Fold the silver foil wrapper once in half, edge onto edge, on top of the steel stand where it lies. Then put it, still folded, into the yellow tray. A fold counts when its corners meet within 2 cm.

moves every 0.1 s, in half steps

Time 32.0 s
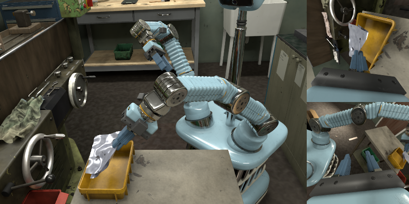C530 R503605506547555431453449428046e509599614 L459618401429569487570571495002e557612453

hold
hold
L499516502499500494500
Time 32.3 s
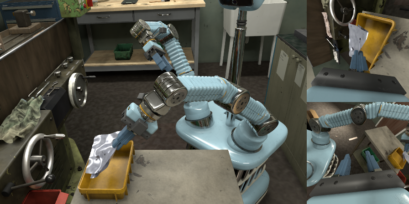C530 R503605506547555431453449428046e509599614 L459618401429569487570571495002e557612453

L498536503499500489500
L496552502498500486500
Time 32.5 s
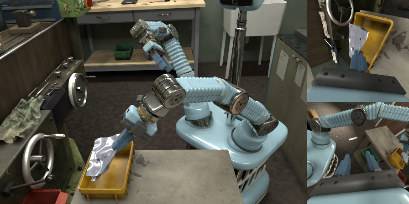C530 R503605506547555431453449428046e509599614 L458622401432572487573568495002e556613453

L496554502499500484500
L496550502500500487500
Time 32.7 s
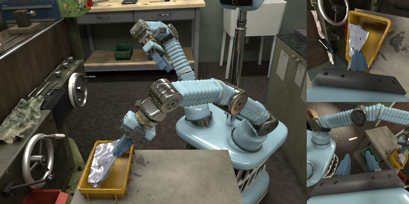C530 R503605506547555431453449428046e509599614 L458628401435575487576564495002e554614454

L496542502499500489500
L495534504499500492500
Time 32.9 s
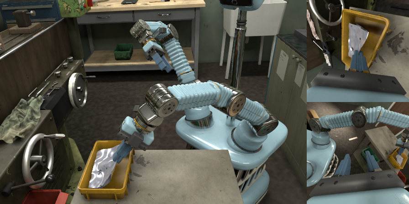C530 R503605506547555431453449428046e509599614 L458632401438578487579561495002e553615454

L493530502501500493500
L496518502
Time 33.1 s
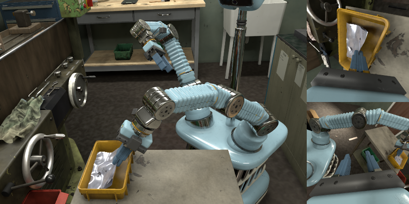C530 R503605506547555431453449428046e509599614 L457636401441579487580559495002e552616454

L500504500498500499500
hold
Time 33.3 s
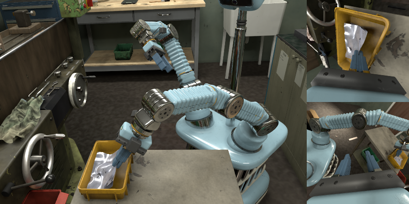C530 R503605506547555431453449428046e509599614 L457637401441580487581559495002e552616454

hold
hold
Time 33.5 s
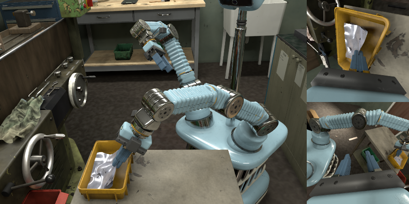C530 R503605506547555431453449428046e509599614 L457637401441580486581559495002e552616454

L496496502500500500511
L496492502
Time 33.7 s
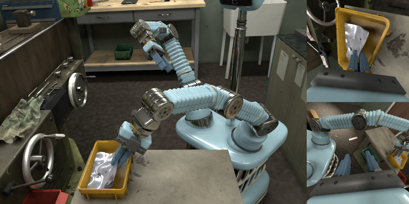C530 R503605506547555431453449428046e509599614 L456636401441580486581559495013e551617454

L503480502500500503500
L513466503501500506500
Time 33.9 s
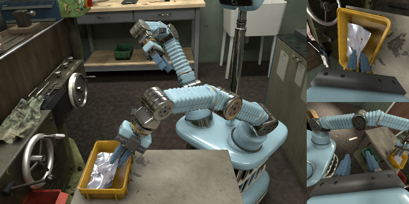C530 R503605506547555431453449428046e509599614 L457634401440579487580560495013e551618453

L522456507500500510500
L524456511500500513500
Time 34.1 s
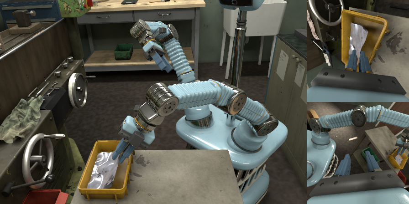C530 R503605506547555431453449428046e509599614 L459630402437577487578563495013e554613454

L524456518501500518500
L520462523502500520500
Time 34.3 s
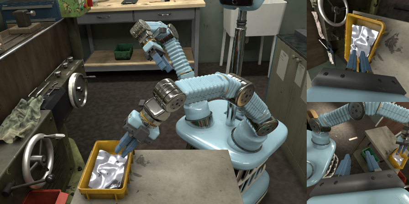C530 R503605506547555431453449428046e509599614 L461626403432572487573568495013e561607456

L514476518502500514500
hold
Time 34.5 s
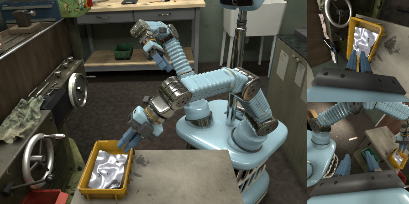C530 R503605506547555431454449428046e509599614 L462624405429569487570571496013e566602458

hold
hold
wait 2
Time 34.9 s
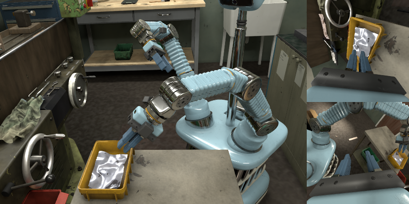C530 R503605506547555431453449428046e509599614 L462624405429570487570571496013e567602458

hold
R500500503500500500540 L517492513498500499540
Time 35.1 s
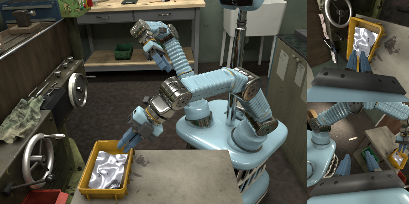C530 R503605506547555431453449428046e509599614 L463624405429570487571571496014e567602458

R500500503500500500540 L538488527500500500540
R500498503500500500540 L559480541500500500540
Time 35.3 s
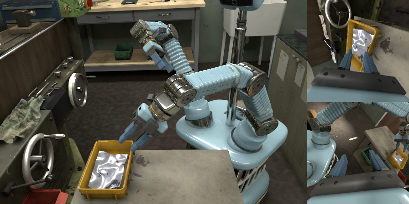C530 R503605506547555431454449428074e509599614 L467622408429569487570571496042e571598460

R502498501500500500527 L572478548500500500540
L578474553500500500540
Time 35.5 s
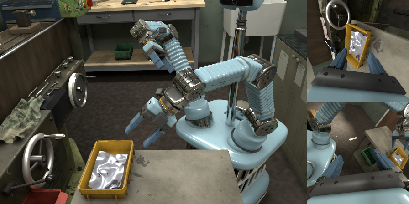C530 R503605506547555431454449427094e510599614 L475620413429569487570571495071e580593463

L575476550501500498530
R499500502 L559482541
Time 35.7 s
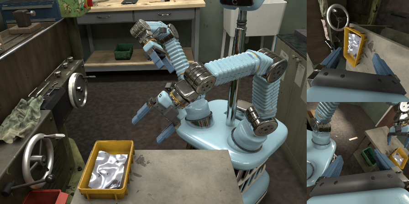C530 R503605506547555431454449427094e510599614 L482618418429569487570571496094e590589466

L542486530
L522494517
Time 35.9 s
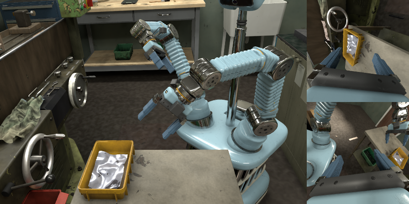C530 R503605506547555431454449427094e510599614 L486617420429569487570571496094e595588468

hold
hold
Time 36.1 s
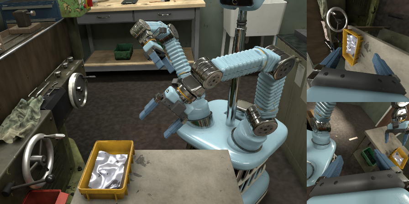C530 R503605506547555431454449427094e510599614 L486617421429570487570571496094e596587468

L499498502
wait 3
R498500503
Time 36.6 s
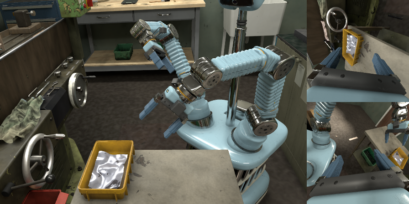C530 R503605506547555431454449427094e510599614 L486617421430570487571571496094e596587468

hold
hold
hold
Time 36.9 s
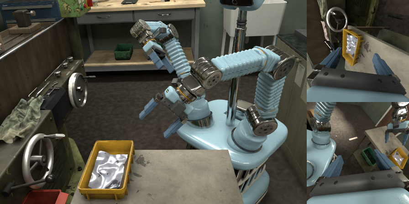C530 R503605506547555431454449427094e510599614 L486617421430570487571571496094e596587468

L488500499490510500460
L475502496481518498460
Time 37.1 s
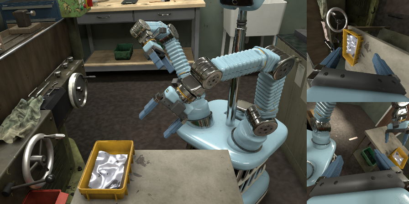C530 R503605506547555431454449427094e510599614 L486617421429570488571571493090e596587468

L465504496476524499460
L464504497474528498460
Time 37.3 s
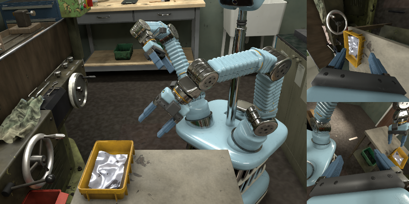C530 R503605506547555431453449428094e510599614 L482617420429569488570569481061e593588467

R500498503 L465502496474528498460
L464502495474528498460
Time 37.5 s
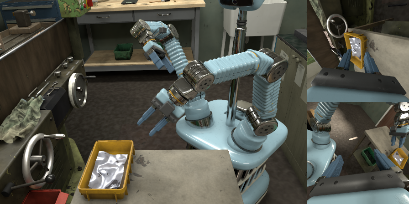C530 R503605506547556431453449427094e510599614 L479618419428569489568566468033e589589466

L465502496474528498467
L465502496474528498500
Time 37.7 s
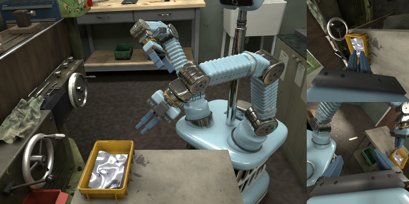C530 R503605506547555431453449427094e510599614 L476618419428568489566563458011e586591464

L465504496473528499500
L467504497473528499500
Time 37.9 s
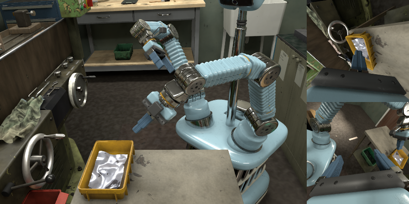C530 R503605506547555431453449428094e510599614 L472619418427568491560557443000e583592463

L468502496474528498500
L468502496474528498500
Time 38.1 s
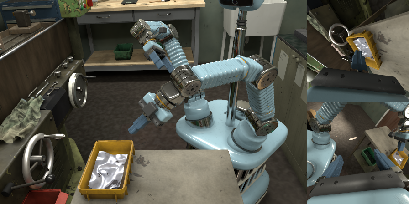C530 R503605506547555431453449428094e510599614 L468619418427568492554550433000e580594462

L466504494474528498500
L467502497473528499500
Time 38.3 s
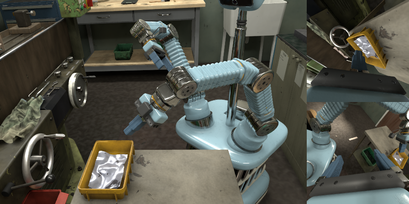C530 R503605506547555431453449428094e510599614 L465619417427568493547543423000e576596460

L467502497473528499500
L467502497474528498500
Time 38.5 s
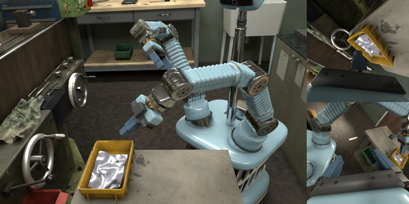C530 R503605506547555431453449428094e510599614 L462620417426567494539535415000e573598459

L468504496474528498500
L465504496474528498500
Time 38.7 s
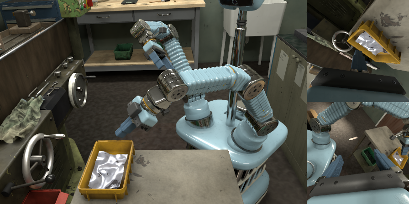C530 R503605506547555431453449428094e510599614 L458620416427568495531527409000e568601457

L465502496476528499500
L462504496474528498500
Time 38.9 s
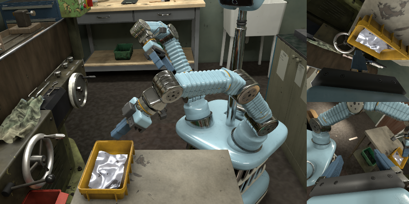C530 R503605506547555431453449428094e510599614 L455621416427568497522518404000e564605456

L460512497474528498500
L457522497475526496500
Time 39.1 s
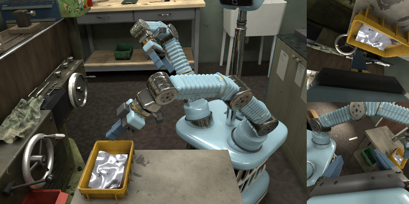C530 R503605506547555431453449428094e510599614 L451622415427568498512509401000e558610455

L461538498482518497500
L464550500489512494500
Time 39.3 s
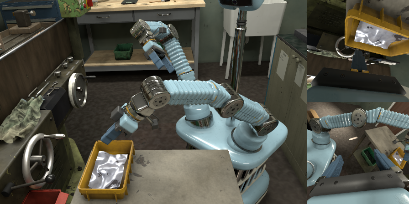C530 R503605506547555431453449427094e510599614 L447626415428570498504502400000e551617454

L473550502495504494500
L478550503498502493500
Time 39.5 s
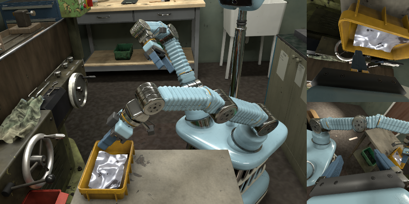C530 R503605506547555431453449427094e510599614 L444631415430571498502500400000e547622454

L490538503501500496500
L494536501501500496500
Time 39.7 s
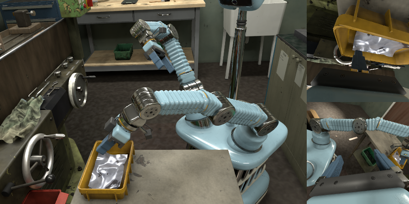C530 R503605506547555431453449427094e510599614 L442635415431572498502500400000e546623454

L499532502
L499530502500500497500
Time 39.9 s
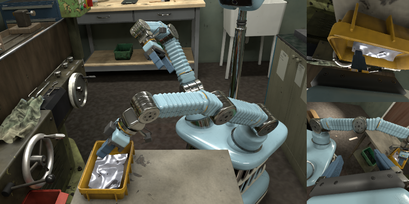C530 R503605506547555431453449427094e510599614 L442639415432573499502500400000e547622454

L502516501500500497500
hold
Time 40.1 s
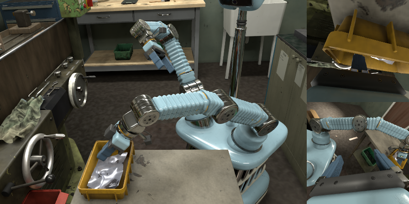C530 R503605506547555431453449427094e510599614 L442642415433574499502500400000e548621454

L500500503
hold
hold
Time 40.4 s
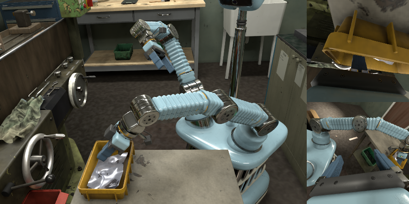C530 R503605506547555431453449427094e510599614 L442642415433574499502500400000e548621454

hold
L499502502
hold
L502486501500500503500
L504466501
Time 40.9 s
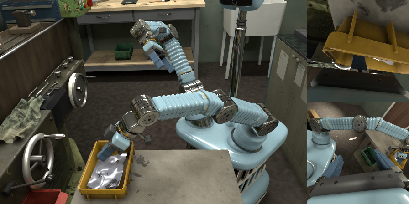C530 R503605506547555431453449427094e510599614 L442641415433574499502500400000e548621454

L509446502499500504500
L513440503499500507500
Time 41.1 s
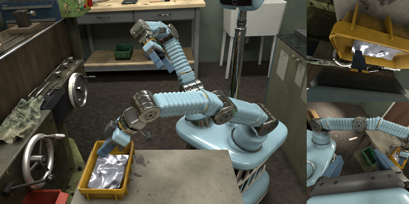C530 R503605506547555431453449427094e510599614 L443636415432573499502500400000e546622454

L526430500498500509500
L537424498499500507500
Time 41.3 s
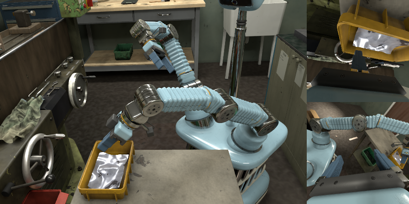C530 R503605506547555431453449427094e510599614 L444632415430571499502500400000e549620454

L538432499499500507500
L530448500
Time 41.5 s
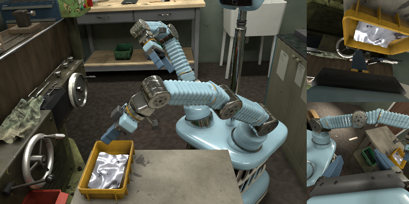C530 R503605506547555431453449427094e510599614 L449623414428569498502500400000e552616454

L517470501500500503500
hold
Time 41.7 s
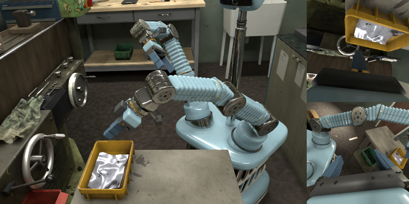C530 R503605506547555431453449427094e510599614 L451619414427568498502500400000e554614454

hold
hold
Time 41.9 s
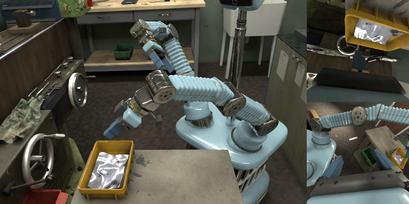C530 R503605506547555431453449427094e510599614 L451619414427568499502500400000e554614454

L515496514501496496540
L530494526501494488540
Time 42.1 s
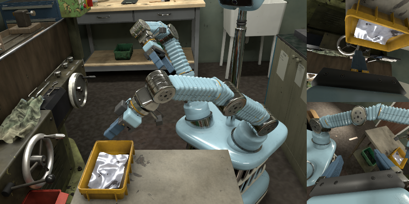C530 R503605506547555431453449427094e510599614 L451619415428569498503500400003e555612454

L548488540501492483540
L556488546503490477540
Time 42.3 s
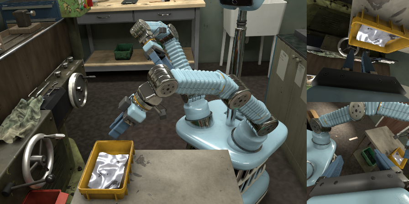C530 R503605506547555431454449427094e510599614 L456618418432573497506500400032e560607457

L564486552502488474540
L560488549501490476540
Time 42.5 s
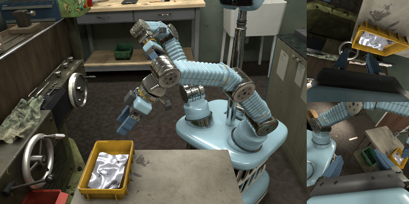C530 R503605506547555431454449427094e510599614 L462617423438579494510501400061e563602461

L549490541500492480533
L536494528501494486500
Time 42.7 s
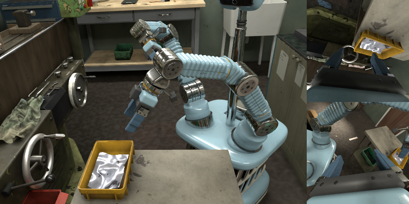C530 R503605506547555431454449427094e510599614 L468616428444583493513500401089e567599464

L519496515502496491500
L507498508
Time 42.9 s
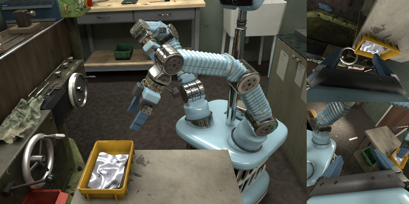C530 R503605506547555431454449427094e510599614 L470615429447584492514500401094e568598465

hold
hold
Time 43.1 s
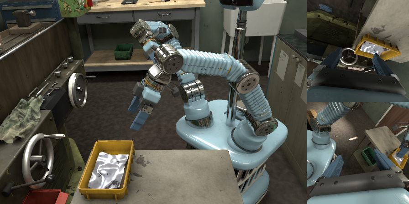C530 R503605506547555431453449427094e510599614 L470615430447585492515500401094e567598465

hold
hold
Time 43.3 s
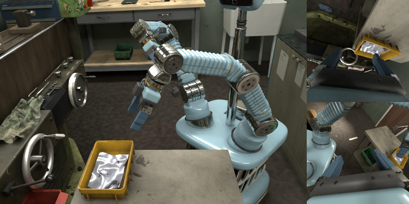C530 R503605506547555431453449427094e510599614 L470615430447585492515500401094e567598465

hold
hold
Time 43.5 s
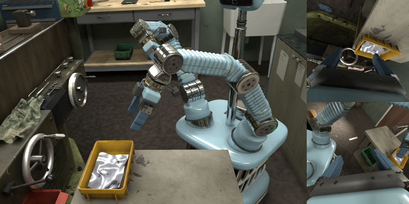C530 R503605506547555431453449427094e510599614 L470615430447585492515500401094e567598465

hold
hold
